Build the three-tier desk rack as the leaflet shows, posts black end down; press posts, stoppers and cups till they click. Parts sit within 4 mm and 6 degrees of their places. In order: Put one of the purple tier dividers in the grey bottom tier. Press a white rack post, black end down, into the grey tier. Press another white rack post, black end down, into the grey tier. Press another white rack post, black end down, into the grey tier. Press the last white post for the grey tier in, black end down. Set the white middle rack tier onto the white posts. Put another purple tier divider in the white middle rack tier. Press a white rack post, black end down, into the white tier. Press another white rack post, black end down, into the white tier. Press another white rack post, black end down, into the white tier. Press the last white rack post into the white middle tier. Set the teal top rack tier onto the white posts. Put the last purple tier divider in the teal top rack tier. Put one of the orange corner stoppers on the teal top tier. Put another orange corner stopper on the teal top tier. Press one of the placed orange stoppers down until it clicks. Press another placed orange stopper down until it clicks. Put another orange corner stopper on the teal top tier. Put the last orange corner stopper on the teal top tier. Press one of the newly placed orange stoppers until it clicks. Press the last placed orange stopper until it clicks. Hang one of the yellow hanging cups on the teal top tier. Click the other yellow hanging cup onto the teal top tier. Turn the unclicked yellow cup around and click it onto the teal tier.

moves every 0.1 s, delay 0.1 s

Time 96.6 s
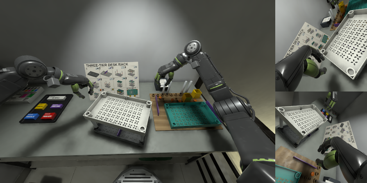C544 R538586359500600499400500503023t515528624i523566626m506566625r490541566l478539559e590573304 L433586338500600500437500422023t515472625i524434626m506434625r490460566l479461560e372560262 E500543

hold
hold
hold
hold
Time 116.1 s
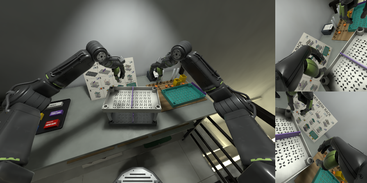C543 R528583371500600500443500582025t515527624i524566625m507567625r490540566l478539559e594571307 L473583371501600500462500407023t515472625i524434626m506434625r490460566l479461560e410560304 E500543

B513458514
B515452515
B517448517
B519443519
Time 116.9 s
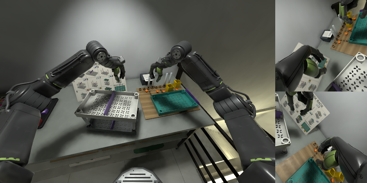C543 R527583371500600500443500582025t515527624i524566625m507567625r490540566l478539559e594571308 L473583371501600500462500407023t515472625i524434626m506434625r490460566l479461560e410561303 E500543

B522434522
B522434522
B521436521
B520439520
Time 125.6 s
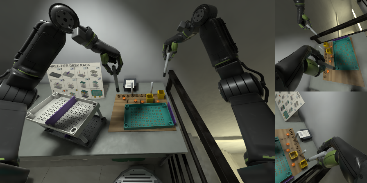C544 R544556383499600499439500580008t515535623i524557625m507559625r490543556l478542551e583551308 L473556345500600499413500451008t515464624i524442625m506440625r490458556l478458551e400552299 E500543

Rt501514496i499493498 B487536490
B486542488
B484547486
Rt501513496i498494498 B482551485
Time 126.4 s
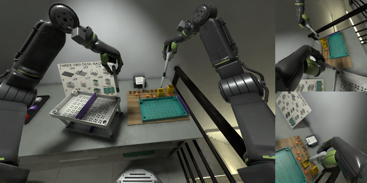C543 R544556383499600499439500579008t515534624i524557625m506559625r490543556l478542551e582551308 L474556345500600500413500451008t515464624i524442625m506440625r490458556l478458551e399552300 E500543

B478566481
B477567481
Rt501509497i499496498 B477567481
B477566480
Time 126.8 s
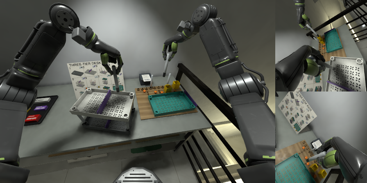C543 R544556384500600499439500580008t515534624i524557625m506559625r490543556l478542551e582551308 L474556345500600500413500451008t515464624i524442625m506440625r490458556l478458551e400552300 E500543

B478565481
Rt501510497 B479563482
Rt501512496i498495498m500494497 B479560483
Ri498494498 B480557484
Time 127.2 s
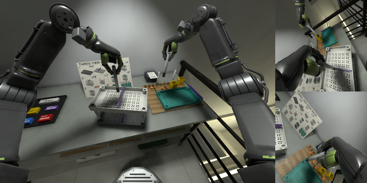C543 R544556384500600499439500580008t515534624i524557625m506559625r490543556l478542551e583551308 L474556345500600500413500451008t515464624i524442625m506440625r490458556l478458551e401552300 E500543

Rt501513496m500493497 B482553485
Ri499493498 B484548486
B485542487
B487537489
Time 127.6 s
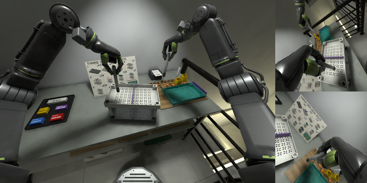C543 R544556384500600499439501579008t515535624i524557625m506559625r490543556l478542551e585551309 L474556345500600500413500451008t515464624i524442625m506440625r490458556l478458551e402552301 E500543

B489531491
B491525493
Rt501512496i499494498 B494518495
B496511497
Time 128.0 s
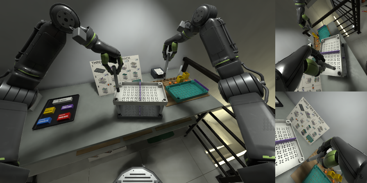C543 R544556384500600499439501580008t515535624i524557625m506559625r490543556l478542551e586551310 L474556345500600500413500451008t515464624i524442625m506440625r490458556l478458551e403552301 E500543

Rt501511497 Lt501485495r500499499
Ri498495498
hold
Rm500494497
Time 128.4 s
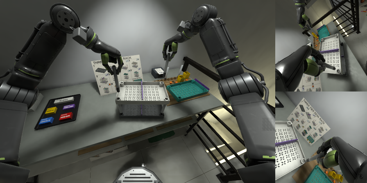C543 R544556384500600499439500580008t515534624i524557625m506559625r490543556l478542551e586551310 L474556345500600500413500451008t515464624i524442625m506440624r490457556l478458551e403552301 E500543

hold
hold
hold
hold
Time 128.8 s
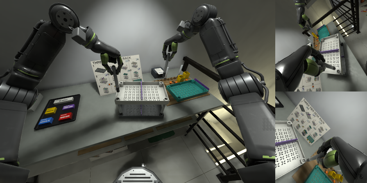C543 R544556383500600499439500579008t515534624i523557625m506559625r490543556l478542551e586551310 L474556345500600500413500451008t515464624i524442625m506440624r490457556l478458551e403552301 E500543

hold
R501501496502500501500 L498501498501500498500
R502504493504500503500 L495504496502500496500
R505509490506500506500 L489508493504500493500
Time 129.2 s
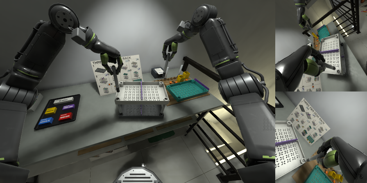C543 R544557383499600501439498579008t515534624i523557625m506559625r490543556l478542551e588553308 L473556345502600500413502451008t515464624i524442625m506440624r490457556l478458551e401554299 E500543

R506512486509500508500 L485511491506500489500
R507514483511500509500 L483514489507501487500
R507515482512499509500t501510497 L482516488507501486500
R507514483511499509500t501511496 L482516488506500486500
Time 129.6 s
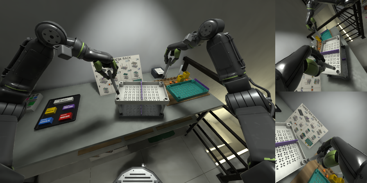C543 R547562378487598515441480578008t515534624i523557625m506559625r490543556l478542551e601568300 L468562341519598510414521453008t515464624i524442625m506440624r490457556l478458551e388566287 E500543

R507512486510500509500t501513496i499494498m500493497 L483514490506500488500
R506509490508500506500t501511497i499495499m500494498 L488509493504500492500
R504506493505500504500 L493506496502500495500
R502503496i499495498
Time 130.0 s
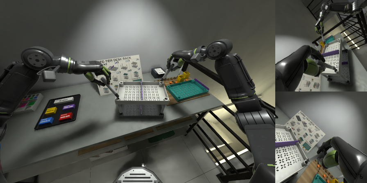C543 R549567373477593529443463573008t515534624i524557625m506559625r490543556l478542551e608578292 L462567338533593517419537455008t515464624i524442625m506440624r490457556l478458551e381572275 E500543

Rt501510497m500494497
Rt501509497i499496498 L500499499
Rm500495498
hold
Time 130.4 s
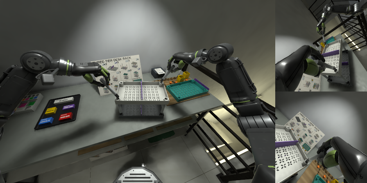C543 R549568373475592529444462573009t515534624i524557625m506559625r490543556l478542551e609578291 L461568338534592517419538455008t515464624i524442625m506440624r490457556l478458551e381572274 E500543

Rm500495498 L500499499501500500500
R500501499 L500502499501500499500
R500506500 L500507498501500499500
R501508499 L500509498
